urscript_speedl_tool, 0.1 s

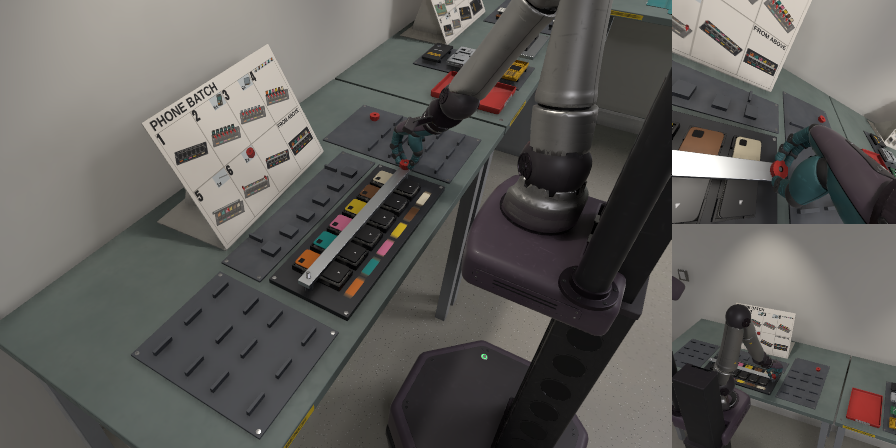R 170 691 998, 0 100 0, -57 -1 82, 19, tips 15 29 124, 24 63 125, 6 63 125, -10 43 56, -22 42 51. Camera 737, 0 67 75, 100 0 0

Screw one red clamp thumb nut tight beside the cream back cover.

speedl(in_tool([0.000, 0.000, 0.000, 0.00, 0.01, 0.62]), a=5)
rq_move(245)
set_thumb([0.000, 0.000, 0.000])
set_index([0.000, 0.000, 0.000])
set_middle([0.000, 0.000, 0.000])
set_ring([0.000, 0.000, 0.000])
set_little([0.000, 0.000, 0.000])
